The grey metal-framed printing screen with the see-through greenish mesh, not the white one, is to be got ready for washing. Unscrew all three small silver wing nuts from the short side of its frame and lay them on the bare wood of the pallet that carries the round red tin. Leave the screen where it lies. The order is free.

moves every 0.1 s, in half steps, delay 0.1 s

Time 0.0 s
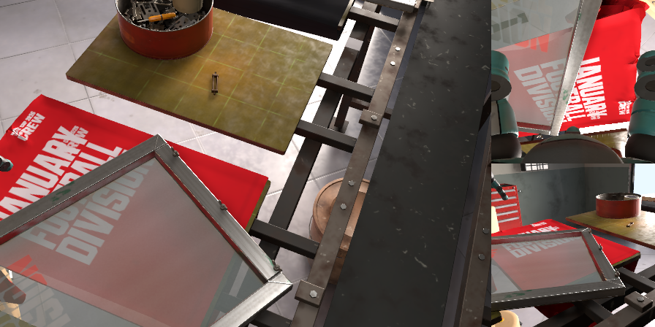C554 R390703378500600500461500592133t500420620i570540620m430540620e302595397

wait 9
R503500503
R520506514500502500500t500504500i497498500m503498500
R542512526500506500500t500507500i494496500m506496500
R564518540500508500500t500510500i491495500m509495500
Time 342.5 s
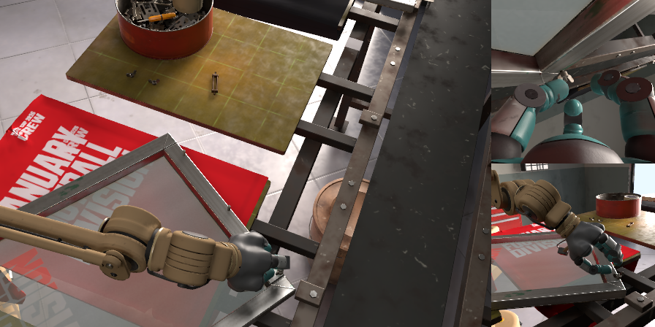C554 R523732362566569529536437568033t500478619i530517619m480512619e382696375

R496494499m497502501
R483480492t500494501i503502500m495503501
R470468488506506503500t500493500i504502500m494504500
R474474489529530514500t500494500i503502500
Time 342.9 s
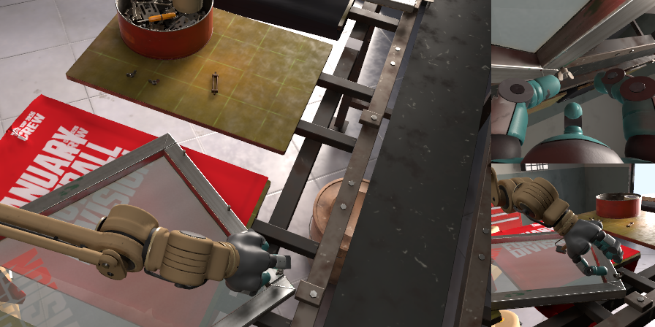C554 R520729361566569529538436567043t500470619i533519619m475514620e379686375

R490490496554558524500t500497500i501501500
R501500499568572530500i499500500
R500500500571574530500i498499500
R497498500570574531500i497499500
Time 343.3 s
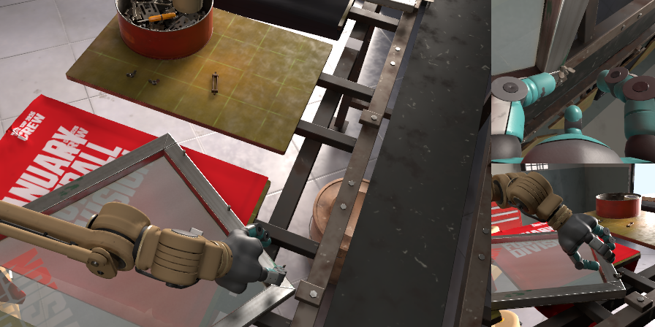C554 R519728360566569529567428518049t500467619i534519619m472516619e378684375

R500500500570574531500i497498500
R500500500571574530500i497498500
R500500500567570528500i497498500
R503498500546558513500
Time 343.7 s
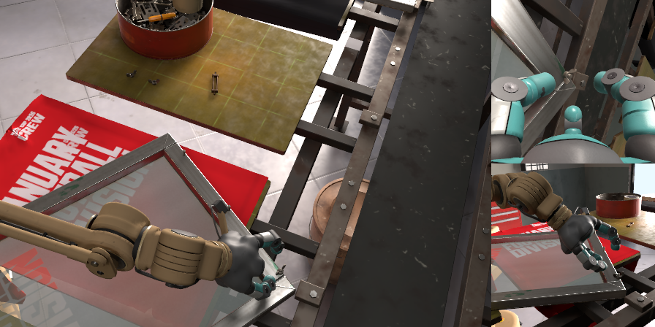C554 R518728360566569529569460440046t500467619i530518619m472516619e378684375

R511500503521546498500i498499500
R511500505508540491500
R513500504504538490500
R513500504504538490500
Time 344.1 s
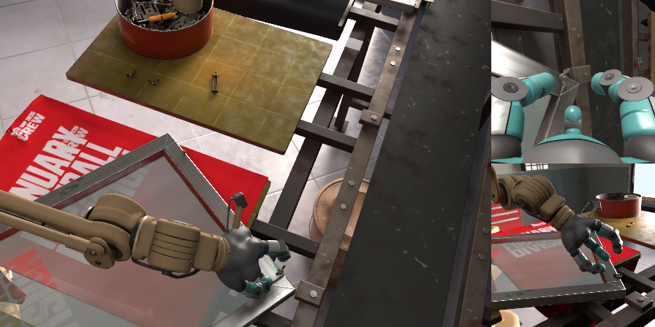C554 R521728361575564514545466417045t500467619i529517619m472516619e376676379

R513500504504538490500
R513500504504538490500
R513502504504538490500
R513502504505538491500
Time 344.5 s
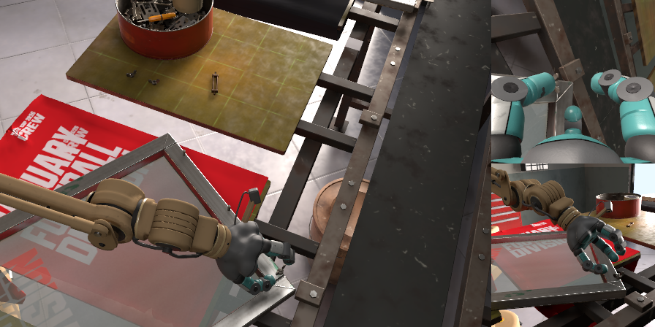C554 R524728361581559498521467408045t500467619i529516619m472516619e376674382

R513500504505538491500
R514500503504538490500
R513500504503538491500
R509502503501536496500
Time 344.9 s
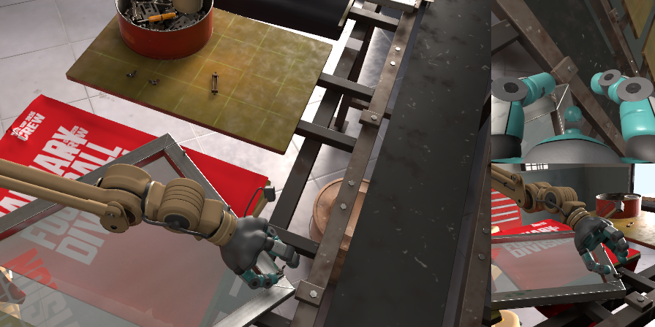C554 R527729361581554475490471405045t500467619i529516619m472516619e378677388

R501502501499534499500
R499504501499532499500
R499504501500532500500
R500502500499532501500
